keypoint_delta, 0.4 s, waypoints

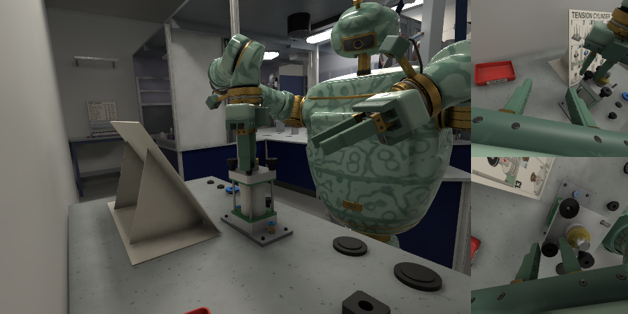R 22 107 516, 1 100 -1, 36 1 93, 31. L 136 54 385, -90 43 9, 10 0 99, 56. Base. Camera 1125, -1 18 98, 100 5 0

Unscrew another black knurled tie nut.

R500500500468501536531500463 L500500499 B500500500
